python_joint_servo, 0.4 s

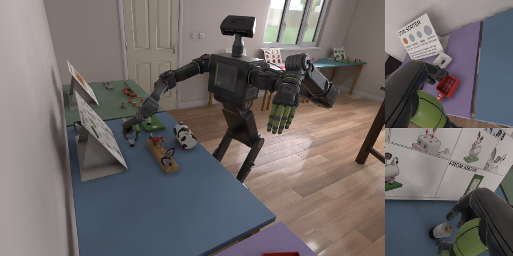R joints 77 5 -88 45 -138 84 -84, 662 -119 46, 0 0 -100, 65 -76 0, 22, tips 15 21 124, 15 73 125, 6 44 74, -10 40 66, -21 39 59. L joints 72 87 -41 101 73 -84 30, 443 520 331, 8 3 -100, -94 -34 -9, 96, tips 15 12 123, 21 -106 124, 4 -106 125, -13 -107 122, -28 -104 102. Torso joints 455. Base. Camera 1120 835 650, -61 -65 -46, -75 66 6
right.servo_j([1.336, 0.082, -1.531, 0.787, -2.402, 1.458, -1.473])
right.gripper.move(0.022)
right.move_thumb(0.015, 0.021, 0.124)
right.move_index(0.015, 0.073, 0.125)
right.move_middle(0.006, 0.044, 0.074)
right.move_ring(-0.010, 0.040, 0.066)
right.move_little(-0.021, 0.039, 0.059)
left.servo_j([1.253, 1.519, -0.715, 1.762, 1.267, -1.473, 0.522])
left.gripper.move(0.096)
left.move_thumb(0.015, 0.012, 0.123)
left.move_index(0.021, -0.106, 0.124)
left.move_middle(0.004, -0.106, 0.125)
left.move_ring(-0.013, -0.107, 0.122)
left.move_little(-0.028, -0.104, 0.102)
torso.move(0.455)
base.move(0.000, 0.000, 0.000)

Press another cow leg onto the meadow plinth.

right.servo_j([1.330, 0.078, -1.534, 0.778, -2.405, 1.449, -1.471])
right.gripper.move(0.018)
right.move_thumb(0.015, 0.026, 0.124)
right.move_index(0.015, 0.069, 0.125)
right.move_little(-0.021, 0.040, 0.059)
